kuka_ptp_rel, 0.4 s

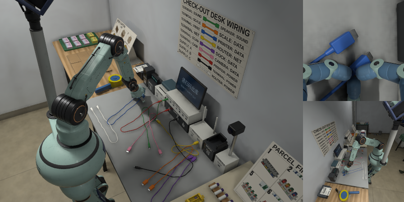R joints -34 54 103 27 -11 38, 508 333 7, 44 23 -87, 78 -57 25, 7, tips 0 -12 132, 11 6 131, -9 6 131. Torso joints 322. Base. Camera -78 -919 1112, 36 68 -63, 88 -47 0

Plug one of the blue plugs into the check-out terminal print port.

PTP_REL {A1 -0.08, A2 -2.87, A3 1.22, A4 4.44, A5 1.44, A6 -4.45}
GRIP(0.0)
SET_thumb({thumb_x 0.0, thumb_y 1.4, thumb_z -0.7})
SET_index({index_x -3.3, index_y -1.3, index_z -1.7})
SET_middle({middle_x 1.4, middle_y -1.2, middle_z -0.7})
